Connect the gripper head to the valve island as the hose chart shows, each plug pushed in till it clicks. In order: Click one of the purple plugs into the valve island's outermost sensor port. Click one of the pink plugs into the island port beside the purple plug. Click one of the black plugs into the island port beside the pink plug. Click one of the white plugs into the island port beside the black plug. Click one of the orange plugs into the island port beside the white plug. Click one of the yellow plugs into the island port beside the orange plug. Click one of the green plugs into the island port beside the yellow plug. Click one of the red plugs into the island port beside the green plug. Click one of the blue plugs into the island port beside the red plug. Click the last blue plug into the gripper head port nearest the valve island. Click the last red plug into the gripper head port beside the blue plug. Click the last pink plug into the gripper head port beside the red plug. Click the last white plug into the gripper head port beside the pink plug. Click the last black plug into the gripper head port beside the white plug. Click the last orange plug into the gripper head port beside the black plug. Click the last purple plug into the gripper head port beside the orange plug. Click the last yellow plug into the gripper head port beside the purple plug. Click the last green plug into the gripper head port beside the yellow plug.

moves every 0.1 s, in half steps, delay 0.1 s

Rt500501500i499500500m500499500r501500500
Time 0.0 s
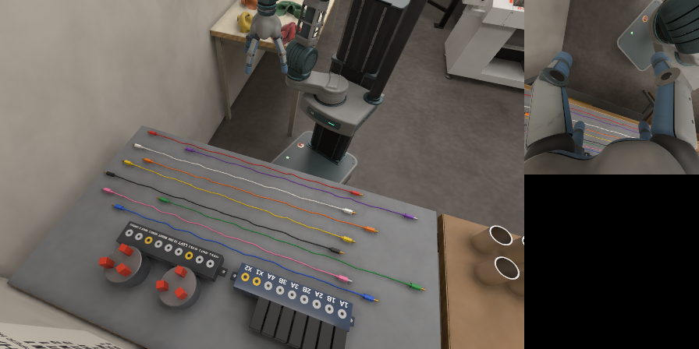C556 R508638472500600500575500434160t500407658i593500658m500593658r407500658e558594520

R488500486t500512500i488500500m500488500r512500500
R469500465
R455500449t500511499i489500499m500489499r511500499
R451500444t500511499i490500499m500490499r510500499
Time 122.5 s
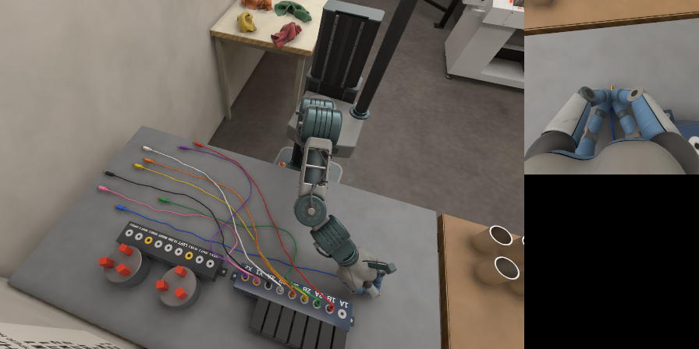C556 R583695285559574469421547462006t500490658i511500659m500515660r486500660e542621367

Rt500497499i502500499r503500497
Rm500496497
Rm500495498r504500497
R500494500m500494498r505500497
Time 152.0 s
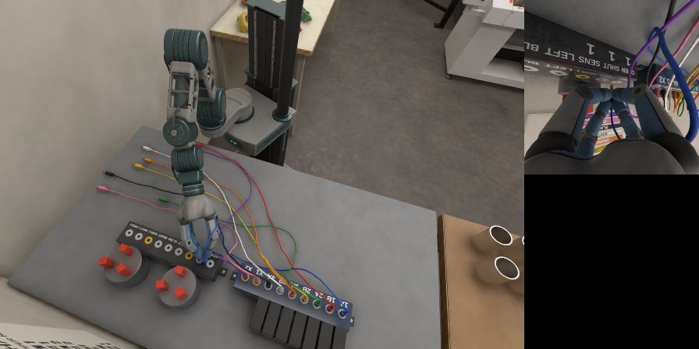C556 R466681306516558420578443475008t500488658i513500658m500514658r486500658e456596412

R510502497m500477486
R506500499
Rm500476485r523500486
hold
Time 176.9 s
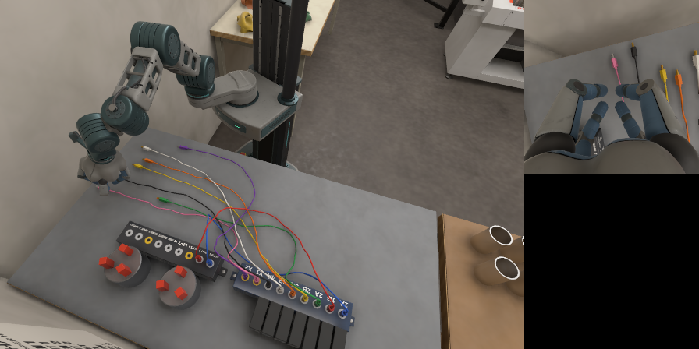C556 R378674362453587513585541532026t500477658i522500658m500522658r477500657e436593410

R417550541535470535500e490540472
R444550526525478526500e491536477
R470544514512488514500
R489526506505496507500
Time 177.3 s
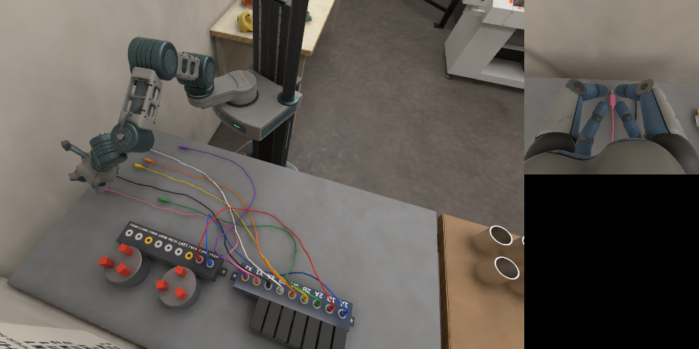C556 R365683368437575519571547553026t500477658i522500658m500522658r477500657e434600406

R497510504
R500502500
hold
hold
R500518498
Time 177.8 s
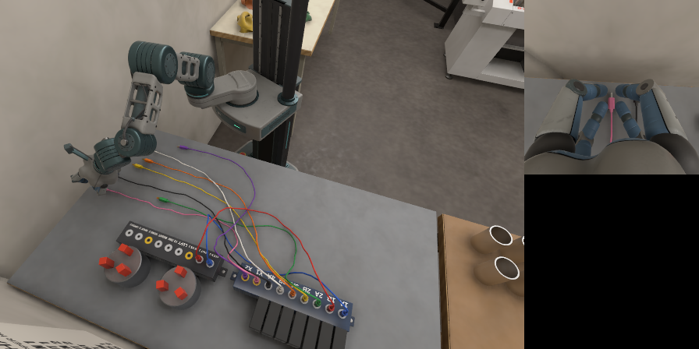C556 R364685369436574519570547553026t500477658i522500658m500522658r477500657e434601405

R500534498
R500544498
R500542500
R502534502
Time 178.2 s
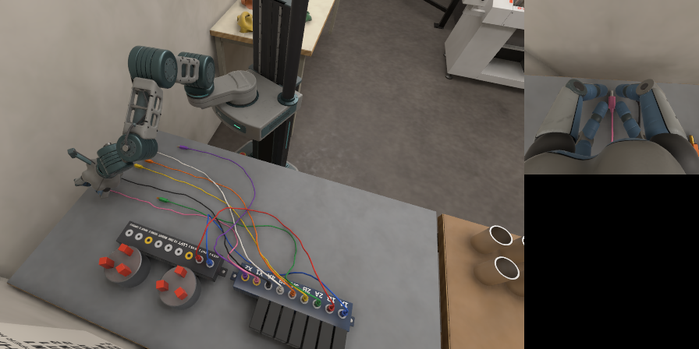C556 R364692368436574519570547553026t500477658i522500658m500522658r477500657e433605402

R500524500498500500500
R500512500
hold
hold
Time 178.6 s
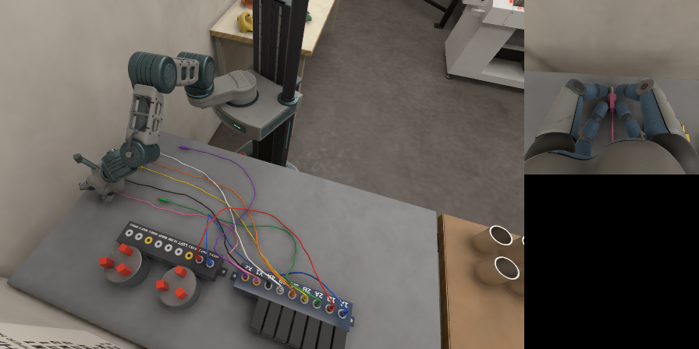C556 R364696368436574519570548553026t500477658i522500658m500522658r477500657e433606402

R500500500t500506500i495500500m500494500r505500500
hold
Rt500506500i495500500m500494500r505500500
Rt500506500i495500500m500494500r505500500
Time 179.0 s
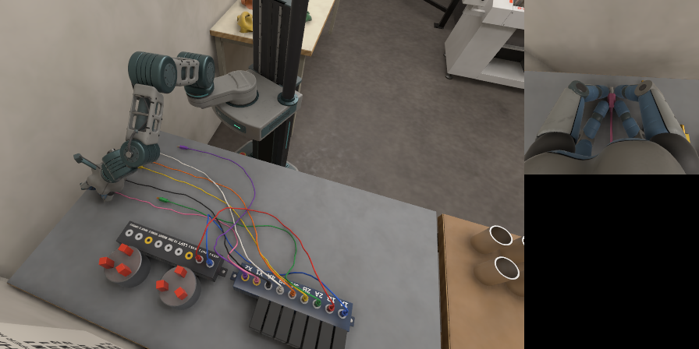C556 R365696368436574519570548553017t500482658i519500658m500518658r480500658e433606402

Rt500506500i495500500m500493499r506500500
Rt500506500i495500500m500492499r507500499
Rt500506500i495500500m500491499r508500499
Rt500506500i494500500m500491498r509500498
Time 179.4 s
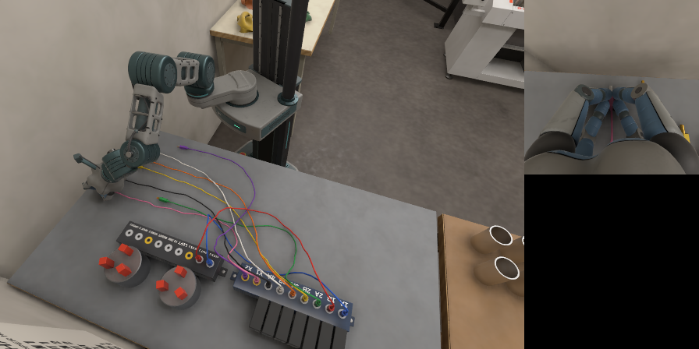C556 R365696368436574518570548553008t500489658i513500658m500516660r482500659e433606402

Rt500505499i494500499m500490497r510500498
R500500500i493500499r511500497
Rt500497498i500500498m500496496r506500496
R498500500r507500495
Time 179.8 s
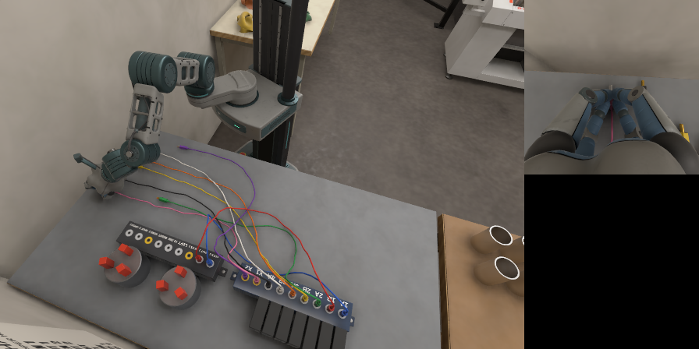C556 R365695368436574518570548553006t500490659i512500659m500515661r483500661e433606402

Rm500495495r508500495
Rm500494495r508500495
R500498500m500494496
R500494500m500493496r508500496
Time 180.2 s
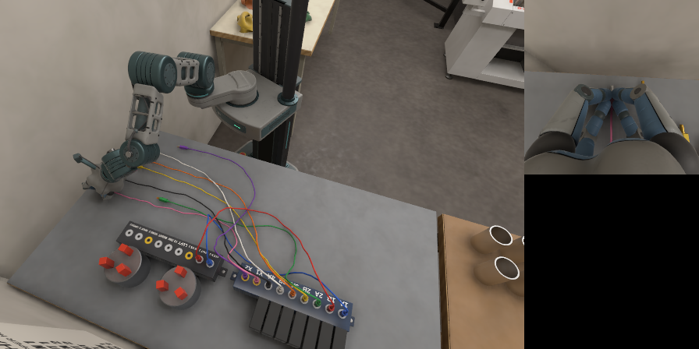C556 R364695368436574519570547553008t500488657i513500658m500516658r485500658e433606402

R500488500m500492496r508500496
R502478500m500491496r509500496
R502470500
R504464501m500490496r510500495
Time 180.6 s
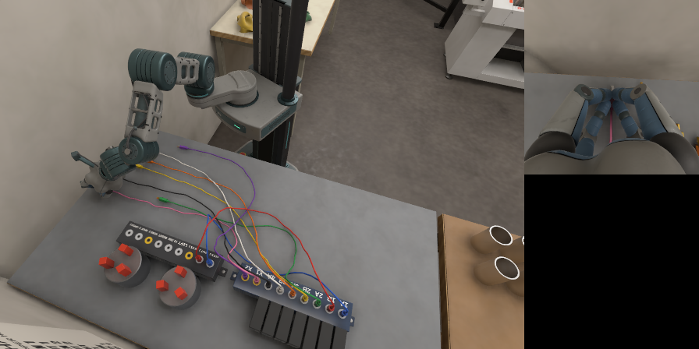C556 R365692368436574519570548553008t500488657i513500658m500516658r485500658e433605403

R502464498m500489496
R502478500r511500495
R500492500m500488495r512500495
hold
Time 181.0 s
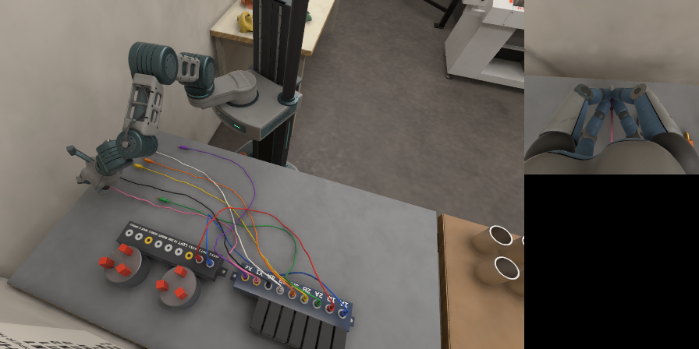C556 R365686368436574518570548553008t500488657i513500658m500515659r485500658e434601404

Rm500487494r513500494
hold
Rm500486493r514500493
R502498498
R520488487495504495500m500485493r515500493
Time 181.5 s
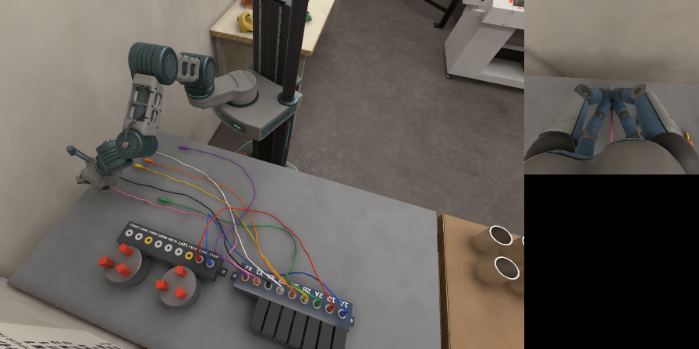C556 R365686368436574519570548553008t500488657i513500658m500515659r485500659e434601404

R540476474488510486500m500485492r515500492
R565466459475516476500m500484492r516500492
R580464449466522467500e505472535
R589466446461526462500m500483491r517500491
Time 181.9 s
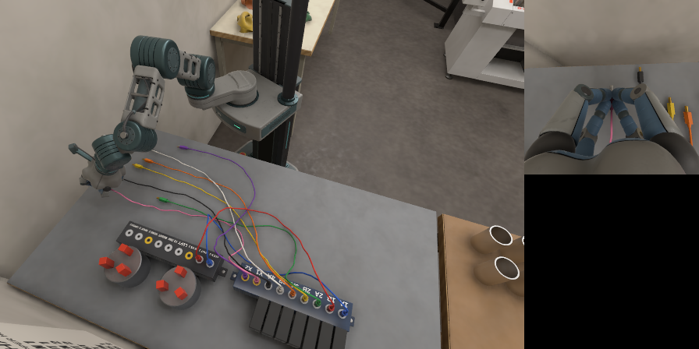C556 R378681360450586512582543537007t500488657i513500658m500515659r485500659e436596408

R589472444459526460500
R589476444458526457500r518500491
R587480446458526457500m500482490r518500490
R586482448460526458500
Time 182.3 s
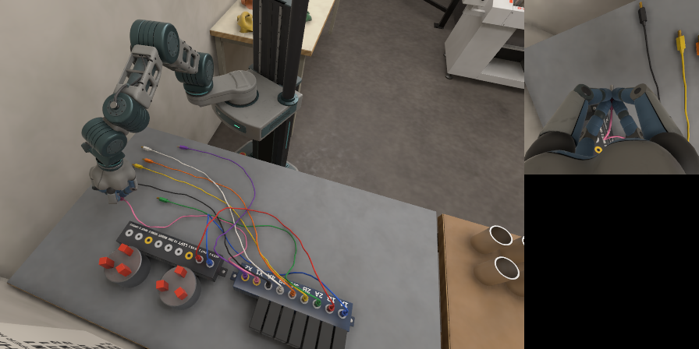C556 R397676348475597492596525509007t500488657i513500658m500515659r486500659e435591417

R589486446460526458500m500481489r519500489
R589488446458526457500
R588492450456526457500m500480489
R586494450456526457500r520500489
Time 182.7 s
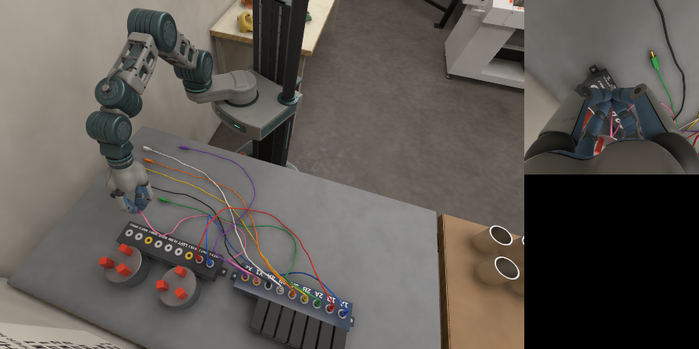C556 R416673336498594466599497487007t500488657i513500658m500514659r486500659e433589425

R588498448458524457500m500480488
R589502446458524457500m500479488r520500488
R587506446458526457500e506514503
R587514446460526458500m500478487r521500488e511522494
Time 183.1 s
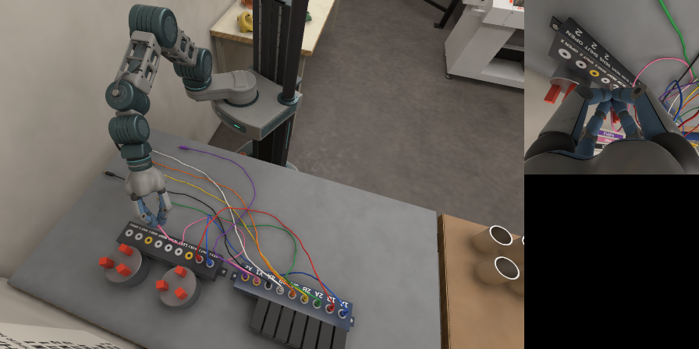C556 R432673325513580442592468476007t500488657i513500658m500514659r486500658e433589427

R582520449461524462500r521500487
R567524455470518471500
R550526463480510483500m500477486r522500487
R532528472489504492500
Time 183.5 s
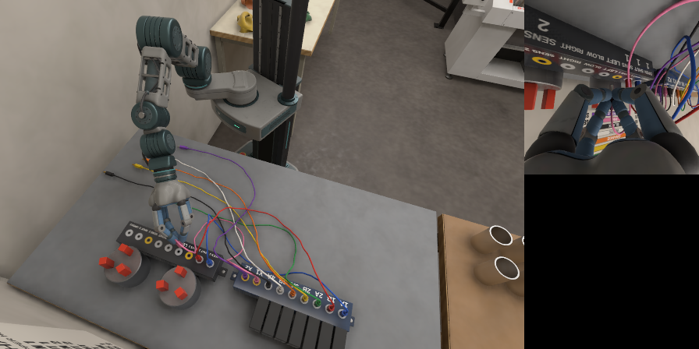C556 R449677313519559422577441474007t500488657i513500658m500514659r486500658e437595421

R519528483496502497500r523500486
R507516491m500476485
R502506498
Rm500475484r524500485
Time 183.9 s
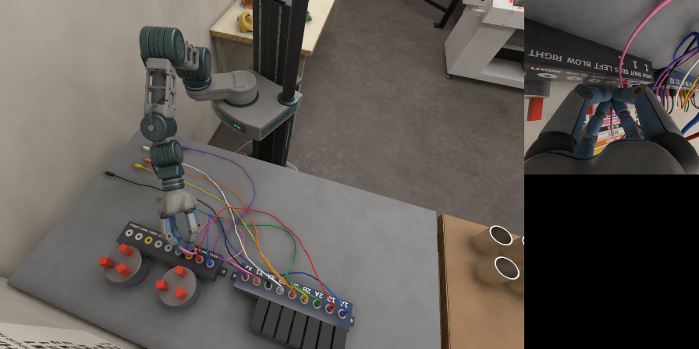C556 R451681311519558421576440474007t500488657i513500658m500514659r486500658e438597418

hold
Rr525500485
Rm500474483r525500484
hold
R502500500r526500484
Rm500473483
Rm500473482r526500483
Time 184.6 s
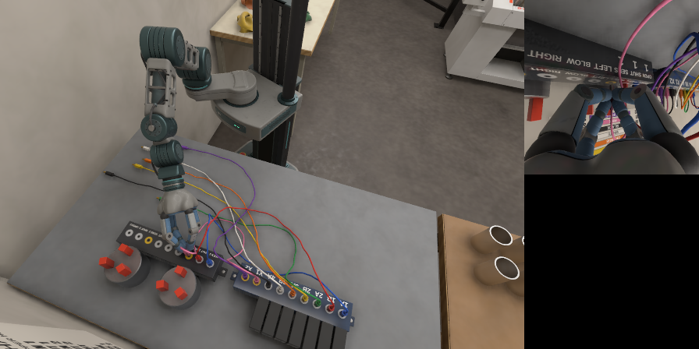C556 R451681311519558421576440474007t500488657i513500658m500514658r486500658e438597418

Rm500472482r527500483
hold
Rm500472481r528500482
R500500500498500502500m500471481
R498502500493500505500
R498506500493500505500m500471480r529500481
R498506500495500503500m500470480
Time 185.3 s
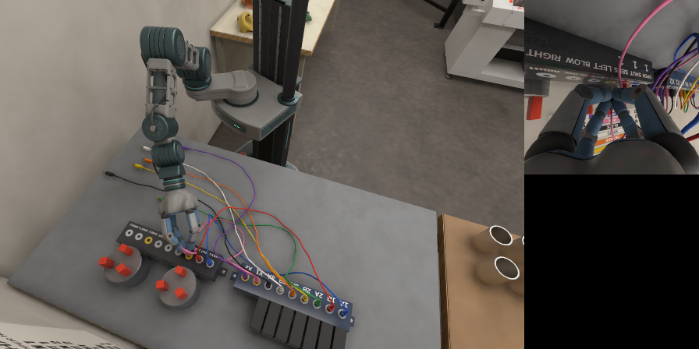C556 R451681311518556419577441476007t500488657i513500658m500514658r486500658e439598418

R500506500
R500506500m500470479r530500480
R500506500m500469479
R500504500
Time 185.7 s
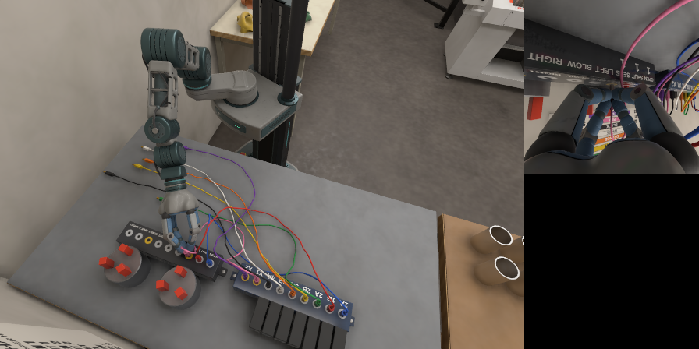C556 R451683311518555419578441477007t500488657i513500658m500514658r486500658e439599417

R500504500m500468478r531500479
hold
hold
R500500500m500467477r532500478
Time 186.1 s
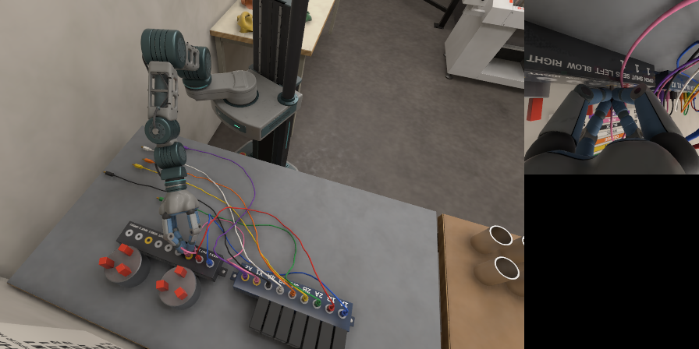C556 R451683311518555418577441477007t500488657i513500658m500514658r486500658e439599417

R500498500498500500500
R500498498494500499500
R500500500488500496500m500467476r533500477
R500504500488500496500m500466476
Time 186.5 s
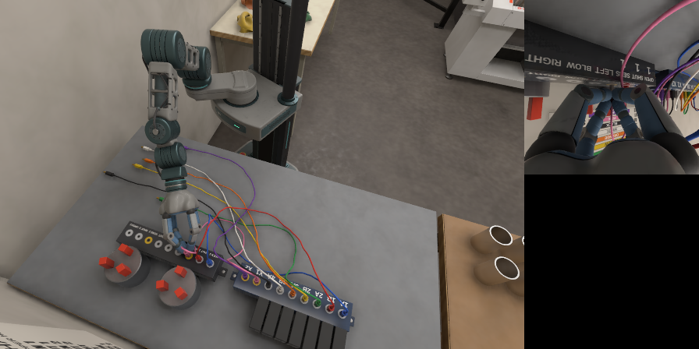C556 R451683311518551416577439480007t500488657i513500658m500514658r486500658e438599417

R498506502490500499500r533500476
R500504500m500466475
R500504500500500500500m500465475r534500476
Rm500465474r534500475
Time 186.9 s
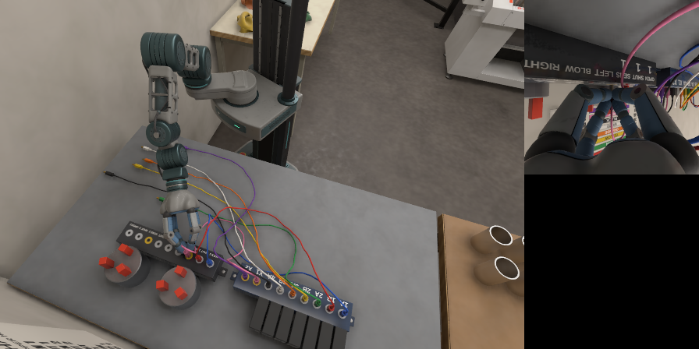C556 R451683311519547414576438483007t500488657i513500658m500514658r486500658e438601417

R500506500504500501500
Rm500464474r535500475
Rm500464473r535500474
hold
Rr536500474
Rm500463472r536500473
R500504500
R500500500504500501500r537500473
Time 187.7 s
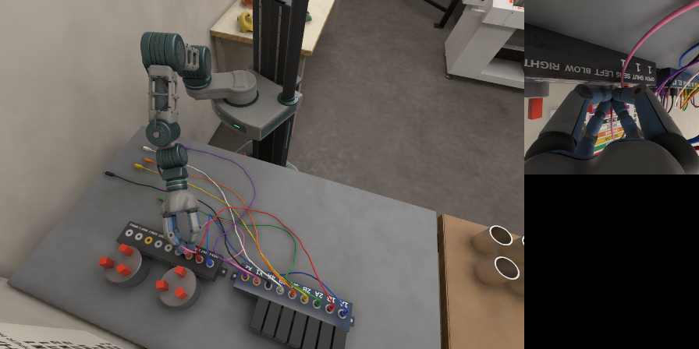C556 R451683311519548414577438482007t500488657i513500658m500514658r486500658e438601417

R500498500508500501500m500462471r537500472
R500496500512500502500
R500496500514500504500
R500496500514500504500r538500471
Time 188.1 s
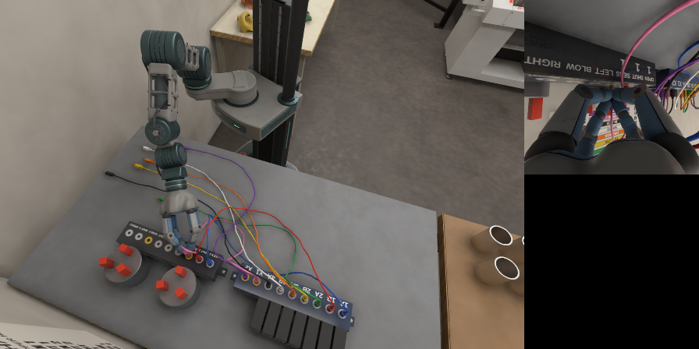C556 R451683311518553417577440478007t500488657i513500658m500514658r486500658e439599417

R500498500m500461470
R500502500504500501500
R500504500500500500500
R500504500498500500500
